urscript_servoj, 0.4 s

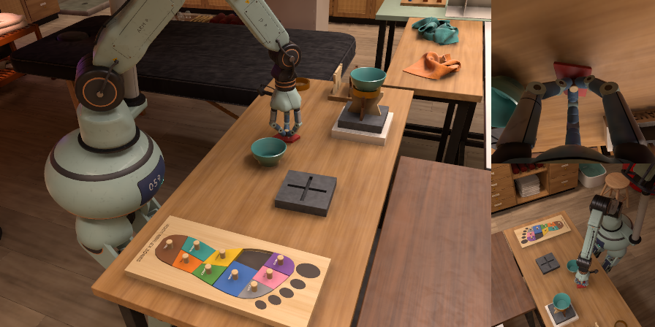R joints -32 34 106 -7 34 -2, 400 260 878, 0 0 -100, 77 64 0, 6, tips 0 -10 145, 10 6 145, -10 5 146. Torso joints 287. Base. Camera 661 -844 1570, -28 77 -58, 95 30 -7
servoj([-0.5550, 0.5965, 1.8492, -0.1169, 0.5906, -0.0426])
rq_move(244)
set_thumb([0.000, -0.010, 0.145])
set_index([0.010, 0.006, 0.145])
set_middle([-0.010, 0.005, 0.146])
set_torso([0.287])
set_base([0.000, 0.000, 0.0000])

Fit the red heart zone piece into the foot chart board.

servoj([-0.5570, 0.5617, 1.8485, -0.1116, 0.6259, -0.0473])
rq_move(255)
set_thumb([0.000, 0.003, 0.138])
set_index([-0.009, -0.005, 0.133])
set_middle([0.010, -0.005, 0.132])
